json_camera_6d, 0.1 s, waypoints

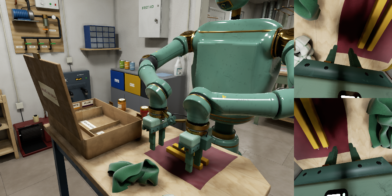R 38 177 718, -1 95 30, -73 20 -65, 36. L 148 213 602, -1 96 30, 73 -19 65, 36. Base. Camera 438, 1 -95 -30
{"right": {"position": [0.038, 0.177, 0.718], "rotation": [0.682, 0.227, -0.695, -0.731, 0.196, -0.653], "gripper": 0.036}, "left": {"position": [0.148, 0.213, 0.602], "rotation": [-0.681, -0.226, 0.696, 0.732, -0.192, 0.654], "gripper": 0.036}, "base": [0.000, 0.000, 0.000]}

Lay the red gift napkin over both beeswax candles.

{"right": {"position": [0.038, 0.186, 0.722], "rotation": [0.676, 0.230, -0.700, -0.737, 0.194, -0.648], "gripper": 0.036}, "left": {"position": [0.147, 0.222, 0.606], "rotation": [-0.681, -0.226, 0.696, 0.732, -0.192, 0.654], "gripper": 0.036}, "base": [0.000, 0.000, 0.001]}
